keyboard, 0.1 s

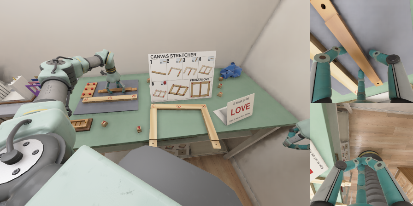R 553 462 184, 0 100 0, -32 0 -95, 0, tips 0 -6 146, 5 3 147, -5 3 147. L -272 546 619, 0 100 0, -10 0 100, 68, tips 0 31 149, 41 -24 147, -41 -24 147. Base. Head 27 48. Camera 1421, 0 75 66, 100 0 0

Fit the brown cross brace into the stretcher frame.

R> z48 L> x16 thumb 0 -2 -1 index -2 2 0 middle 2 2 0
